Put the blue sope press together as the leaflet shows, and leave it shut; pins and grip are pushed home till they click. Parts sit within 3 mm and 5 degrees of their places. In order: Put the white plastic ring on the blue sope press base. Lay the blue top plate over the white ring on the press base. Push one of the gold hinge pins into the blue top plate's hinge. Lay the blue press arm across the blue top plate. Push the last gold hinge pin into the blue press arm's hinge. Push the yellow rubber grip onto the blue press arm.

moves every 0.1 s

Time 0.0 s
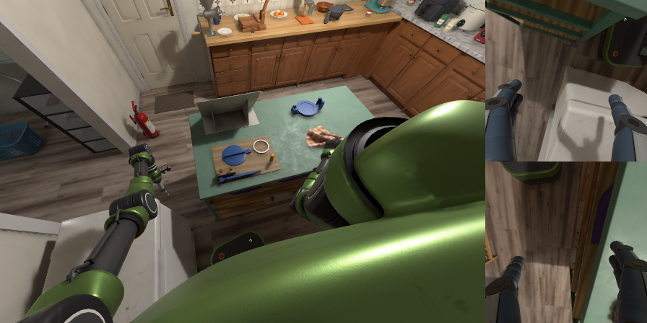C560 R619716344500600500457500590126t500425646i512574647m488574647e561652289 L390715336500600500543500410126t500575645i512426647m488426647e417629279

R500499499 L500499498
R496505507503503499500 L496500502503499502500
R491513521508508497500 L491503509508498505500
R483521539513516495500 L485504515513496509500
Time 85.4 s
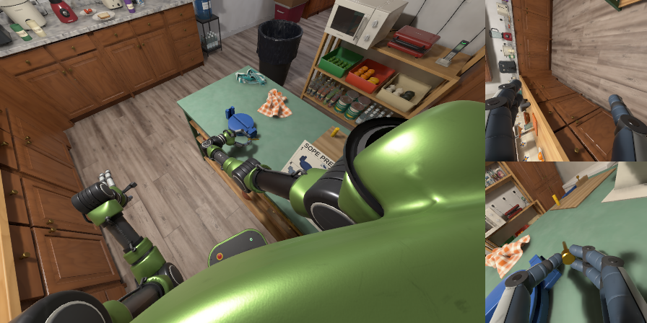C560 R509689394593533515501540408009t500487644i512513646m488513646e507636310 L365668313447558562537582456126t500575645i512426647m488426647e440656226

R446514483495467484500
R459511489496470483500
R472509493498474483500
R486505499499479485500
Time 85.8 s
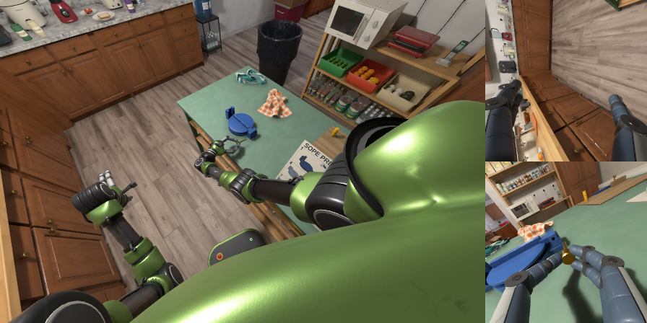C560 R491693390586517548542530414009t500487644i512513646m488513646e505640302 L365668313447558562537582456126t500575645i512426647m488426647e440656226

R499503503500484488500
R509501509
R516500512501495496500
R514499511
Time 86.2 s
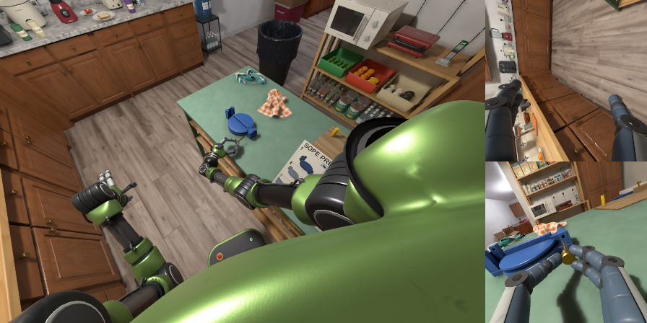C560 R491694392580509559555525421009t500487644i512513646m488513646e510643299 L365668313447557562537582456126t500575645i512426647m488426647e440656226

Rt500523488i500475487m500477489
hold
hold
hold
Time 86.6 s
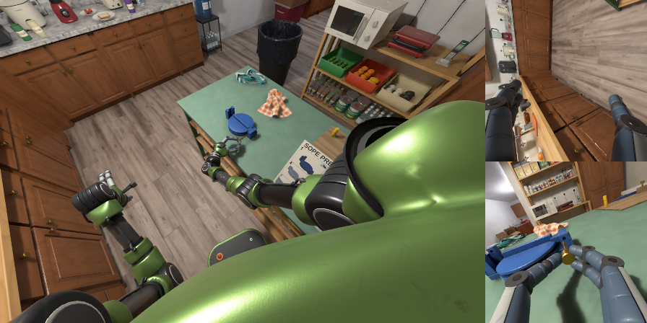C560 R493694394580508560556525421009t500487644i512513646m488513646e511644299 L365668313447557562537582456126t500575645i512426647m488426647e440656226

hold
hold
R502500500
R503500500
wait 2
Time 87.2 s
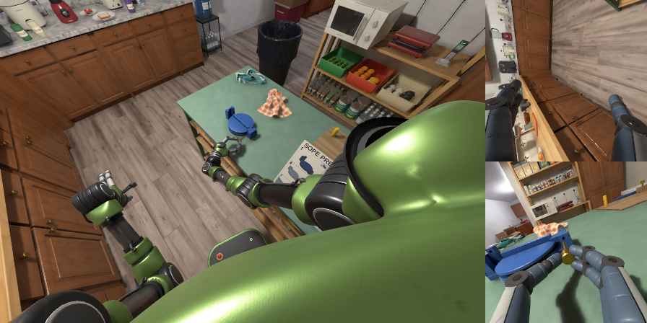C560 R494694394580508560556525421009t500487644i512513646m488513646e511644299 L365668313447558562537582456126t500575645i512426647m488426647e440656226

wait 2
R503498501
R505498503500501500500
R507498504500502499500
R507498504
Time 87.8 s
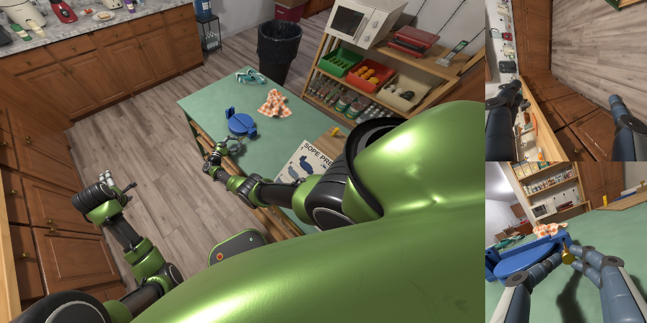C560 R494694395580508560556525421009t500487644i512513646m488513646e511644300 L365668313447558562537582456126t500575645i512426647m488426647e440656226

hold
R503498501500501500500
hold
hold
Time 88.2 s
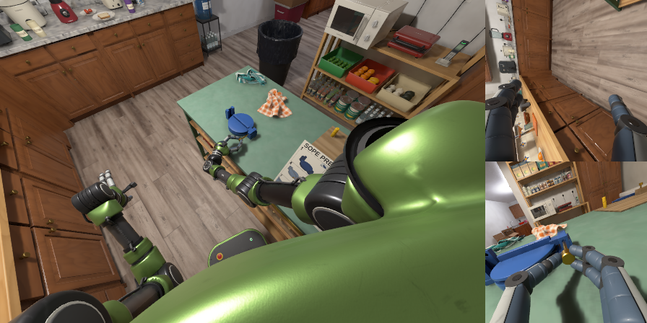C560 R496693396581507558555525420009t500487644i512513646m488513646e511643300 L365668313447558562537582456126t500575645i512426647m488426647e440656226

hold
hold
R501499500501501500500
R502499500
R503499502
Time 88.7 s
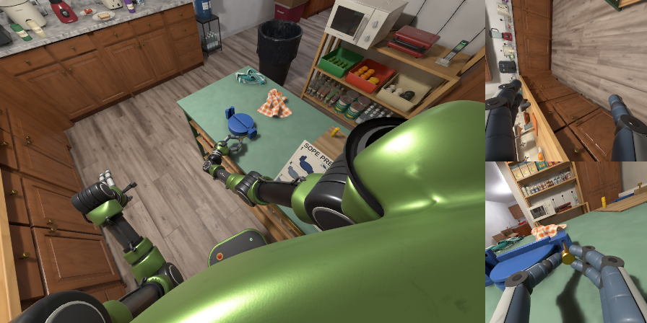C560 R496693396581507558554525420009t500487644i512513646m488513646e510642301 L365668313447557562537582456126t500575645i512426647m488426647e440656226

R505499503
R506499504
R507499504
R507499504
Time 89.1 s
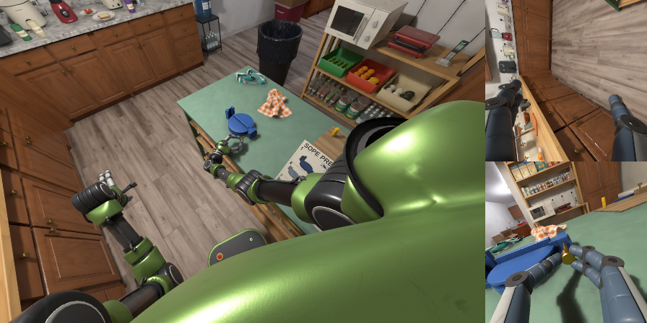C560 R497693397582507557554525420009t500487644i512513646m488513646e510642302 L365668313447558562537582456126t500575645i512426647m488426647e440656226

R507499504
R506499504
R506499504
R507499504t500523489m500477488
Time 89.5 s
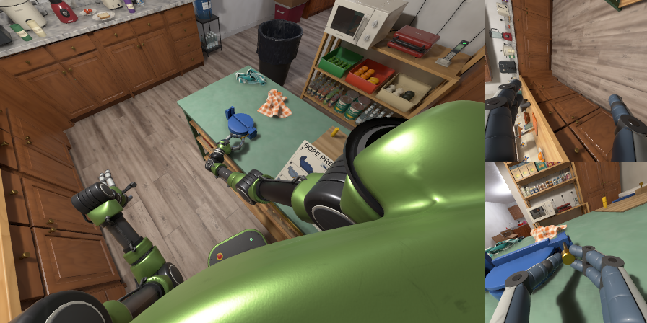C560 R499693399582507557554526420009t500487644i512513646m488513646e511642303 L365668313447557562537582456126t500575645i512426647m488426647e440656226

R507499504
R507499504
R507498504
R507498504
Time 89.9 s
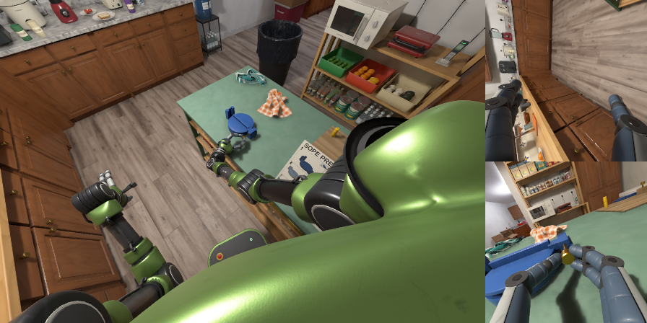C560 R500693400582507557554525420009t500487644i512513646m488512646e512642303 L365668313447558562537582456126t500575645i512426647m488426647e440656226

R507499504
R507499504
R508499505
R508499505
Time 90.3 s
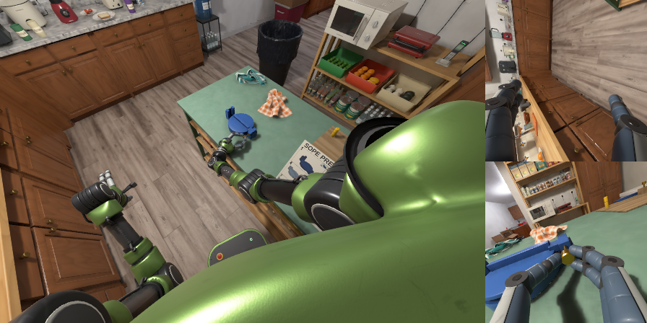C560 R502693402582507558554525420009t500487644i512513646m488512646e513642304 L365668313447558562537582456126t500575645i512426647m488426647e440656226

R509499505
R509499505
R510499506
R510500506
